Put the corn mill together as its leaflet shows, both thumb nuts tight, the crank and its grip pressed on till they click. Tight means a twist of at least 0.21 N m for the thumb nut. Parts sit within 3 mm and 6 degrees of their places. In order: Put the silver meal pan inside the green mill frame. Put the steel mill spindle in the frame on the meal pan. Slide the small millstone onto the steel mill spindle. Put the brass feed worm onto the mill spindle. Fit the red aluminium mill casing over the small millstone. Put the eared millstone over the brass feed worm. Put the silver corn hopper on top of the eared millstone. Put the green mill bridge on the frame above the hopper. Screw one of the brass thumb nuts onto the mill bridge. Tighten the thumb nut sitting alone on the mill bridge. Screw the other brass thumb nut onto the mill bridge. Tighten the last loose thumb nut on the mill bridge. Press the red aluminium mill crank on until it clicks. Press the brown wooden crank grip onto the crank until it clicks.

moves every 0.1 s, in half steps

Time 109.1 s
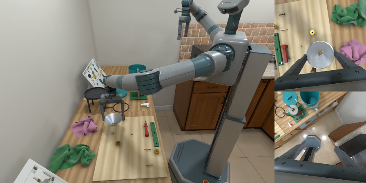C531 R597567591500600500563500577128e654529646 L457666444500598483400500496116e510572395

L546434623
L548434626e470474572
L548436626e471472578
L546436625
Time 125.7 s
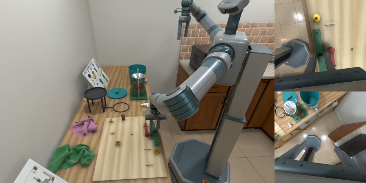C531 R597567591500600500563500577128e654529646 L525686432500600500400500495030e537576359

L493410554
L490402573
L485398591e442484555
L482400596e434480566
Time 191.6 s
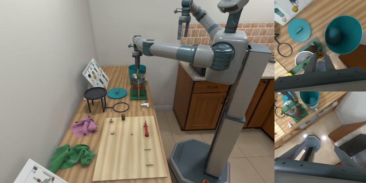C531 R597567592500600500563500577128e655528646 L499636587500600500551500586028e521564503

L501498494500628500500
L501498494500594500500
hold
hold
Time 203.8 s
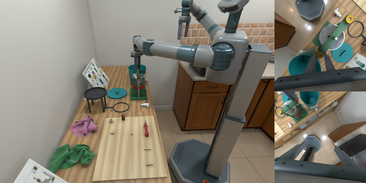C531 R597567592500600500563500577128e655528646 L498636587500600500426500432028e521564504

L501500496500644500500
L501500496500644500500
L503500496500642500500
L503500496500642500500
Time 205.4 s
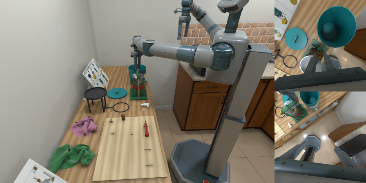C531 R597567592500600500563500577128e655528646 L499636587500600500578500562028e521565504

L501500494500556500500
hold
hold
hold
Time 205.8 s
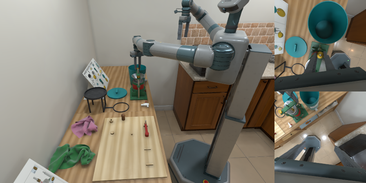C531 R597567592500600500563500577128e655528646 L499636587500600500591500541028e521565504

hold
L503500496500456500514
L503500494500412500512
L501500496500380500500
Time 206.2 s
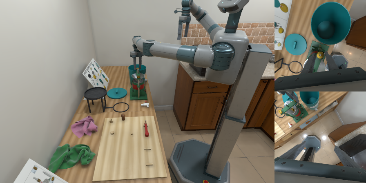C531 R597567592500600500563500577128e655528646 L499637586500600500582500557040e521565504

L501498496500368502500
L501496496500364500500
L503496496500362500500
L503498496502362500500
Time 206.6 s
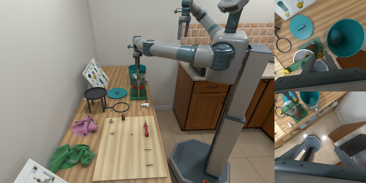C531 R597567592500600500563500577128e655528646 L498637586500600500521500598040e521565504

L503498496502362500500
L501498496500362500500
L500496498500362500500
L502496498500362500500
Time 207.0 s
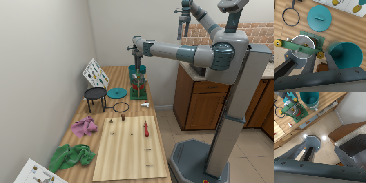C531 R597567592500600500563500577128e655528646 L498637586500600500446500584040e521565504

L502496498500362500500
L501498496500362500500
L501498494502362500500
L501498494502364500500
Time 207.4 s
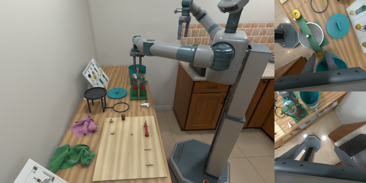C531 R597567592500600500563500577128e655528646 L498637587500600499403500522040e521565504

L501496494500364500500
L503496496500362500500
L503498496500362500500
L503498496500362500500
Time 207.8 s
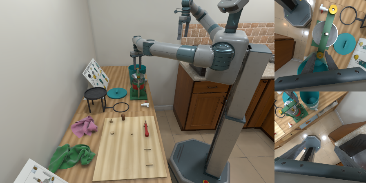C531 R597567592500600500563500577128e655528646 L498636586500600500415500448040e521564504

L503498496500362500500
L503498496500362500500
L503498496500362502500
L503498496500362502500
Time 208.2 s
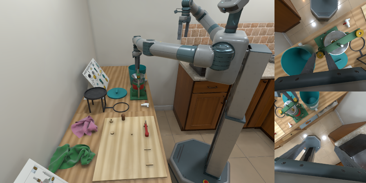C531 R597567592500600500563500577128e655528646 L498636586500600500476500403040e521564504

L503498496500362500500
L503498496500362500500
L501498496500370500500
L501498496500406500500
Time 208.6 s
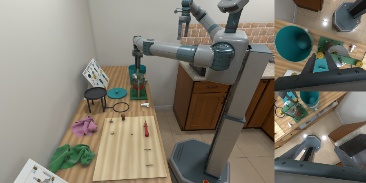C531 R597567592500600500563500577128e655528646 L499636587500600500550500413040e521564504

hold
hold
hold
L503498494500498500500
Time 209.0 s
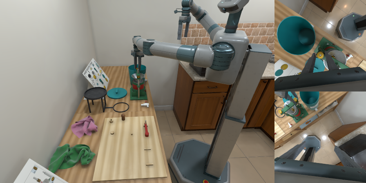C531 R597567592500600500563500577128e655528646 L498636587500600500568500427040e521564504

hold
hold
L501498496
L501498496500524500460
L503498496500568500500
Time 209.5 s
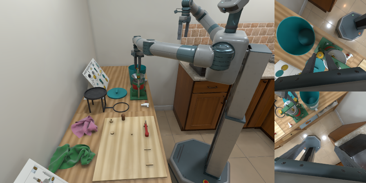C531 R597567592500600500563500577128e655528646 L498637586500600500563500423029e521564504

L503498496502608500500
L503498496500632500500
L503498496500642500500
L503498496500646500500
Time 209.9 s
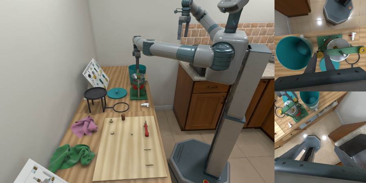C531 R597567592500600500563500577128e655528646 L498637587500600500497500400029e521564504

L503498496500646500500
L503498496500646500500
L503498494500646500500
L503498494500646500500
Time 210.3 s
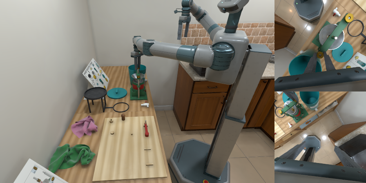C531 R597567592500600500563500577128e655528646 L498637587500600500425500434029e521564504

L503498494500646500500
L503498494500646500500
L501498494500646500500
L503498494500646500500
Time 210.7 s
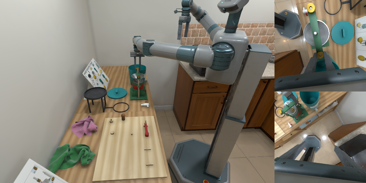C531 R597567592500600500563500577128e655528646 L498637587500600500401500510029e521564503

L503498494500646500500
L503498494500646500500
L501498494500646500500
L501498494500644500500
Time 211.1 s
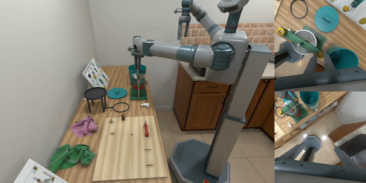C531 R597567592500600500563500577128e655528646 L499637587500600500440500580029e521565503

L501498496500630500500
L501498496500604500500
L501498496500580500500
L501498496500566500500
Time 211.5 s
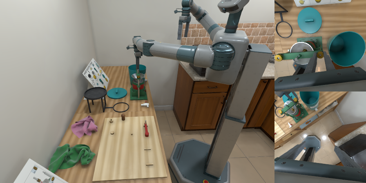C531 R597567592500600500563500577128e655528646 L499637587500600500494500600029e521565504

L501498496500560502500
L501498496500556502500
L501498496500556502500
L501498496500556500500
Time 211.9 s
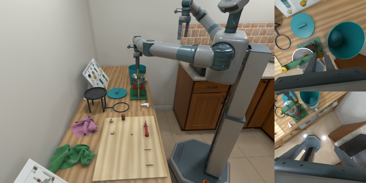C531 R597567592500600500563500577128e655528646 L499637587500600500525500597029e521565503

L501498496500552500500
L501498496500540500500
L501498496500530500500
L503498496500524500500
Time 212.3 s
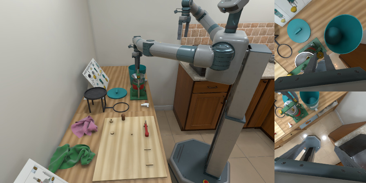C531 R597567592500600500563500577128e655528646 L498637587500600500546500589029e521565504

L503498496500520500500
L503498496500520500500
L501498496500526500500
L501498496500538500500
